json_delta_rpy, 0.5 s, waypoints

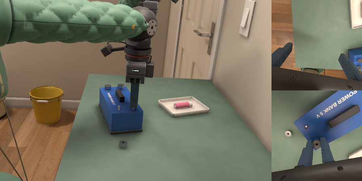R 746 -259 89, 0 0 -100, -6 100 0, 18. L 751 95 208, 0 0 -100, 0 -100 0, 110. Camera 811 -984 416, -8 92 -38, 99 11 7

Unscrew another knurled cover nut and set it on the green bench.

{"right": {"position": {"x": 0.0, "y": 0.4, "z": -0.2}, "rotation": {"roll": 0.5, "pitch": -0.2, "yaw": 22.6}, "grip": 0.09}, "left": {"position": {"x": -0.4, "y": 0.5, "z": 0.1}}}
